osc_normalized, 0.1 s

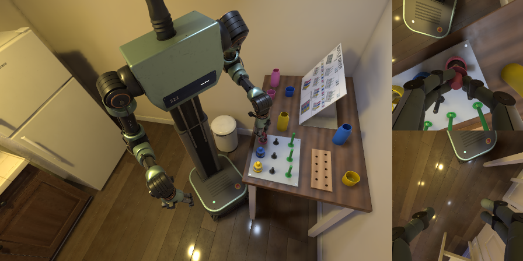R 331 -272 157, 0 0 -100, 34 94 0, 72, tips 0 -45 146, 12 44 146, -12 44 146. L 215 288 94, 5 4 -100, -22 97 3, 11, tips 0 15 145, 12 -11 146, -12 -15 147. Base. Camera 687 -161 994, -62 14 -77, 47 85 -23

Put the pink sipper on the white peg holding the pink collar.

[0.000, 0.000, 0.000, 0.000, 0.000, 0.000, -0.15, 0.000, 0.000, 0.000, 0.000, 0.000, 0.000, 0.000, 0.000, 0.000, 0.004, 0.000, -0.019, 0.000, 0.000, 0.000, 1.00, 0.000, 0.000, 0.000, 0.000, 0.000, 0.000, 0.000, 0.000, 0.000, 0.000, 0.000, 0.000]
